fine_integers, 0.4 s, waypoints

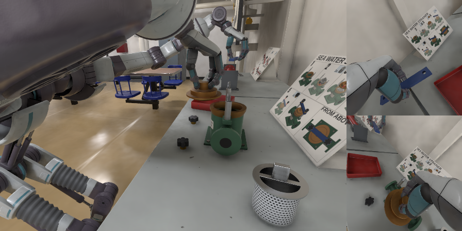R 632 34 200, 0 0 -100, 95 30 1, 21, tips 21 36 153, 30 78 154, 6 78 154. L 861 516 242, 0 0 -100, -88 47 0, 22, tips 21 -36 153, 29 -79 154, 5 -79 154. Camera 574 -556 323, -8 92 -38, 100 7 -4
63230,3418,20015,18600,25314,97,2113,2138,3624,15293,3005,7759,15425,570,7794,15428,86109,51630,24201,-16122,26916,15,2249,2132,-3644,15256,2908,-7925,15391,533,-7939,15435

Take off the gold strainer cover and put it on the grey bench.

57441,4712,14516,18613,25339,25,600,2565,7452,13795,2903,5268,14430,666,6551,14896,85997,51601,24469,-16115,26897,14,754,2280,-5523,14675,2898,-6679,15014,654,-7198,15141
